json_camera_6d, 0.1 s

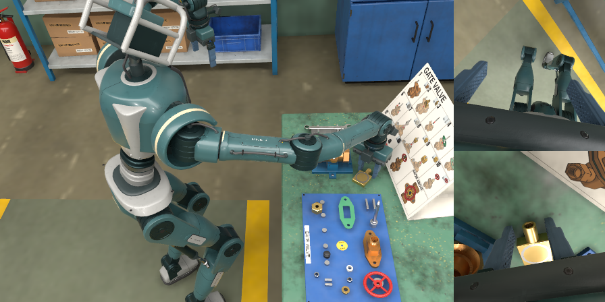R 469 66 1522, 6 71 70, 74 44 -51, 42. L -79 -332 1582, 9 68 72, 53 58 -62, 110. Base. Camera 1196, -9 -68 -72
{"right": {"position": [0.469, 0.066, 1.522], "rotation": [0.673, -0.544, 0.502, 0.738, 0.441, -0.512], "gripper": 0.042}, "left": {"position": [-0.079, -0.332, 1.582], "rotation": [0.844, -0.441, 0.306, 0.529, 0.582, -0.618], "gripper": 0.110}, "base": [0.000, 0.000, 0.000]}

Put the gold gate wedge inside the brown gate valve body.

{"right": {"position": [0.469, 0.066, 1.521], "rotation": [0.673, -0.544, 0.501, 0.738, 0.441, -0.512], "gripper": 0.002}, "left": {"position": [-0.079, -0.332, 1.582], "rotation": [0.844, -0.441, 0.307, 0.529, 0.582, -0.618], "gripper": 0.110}, "base": [0.000, 0.000, 0.000]}
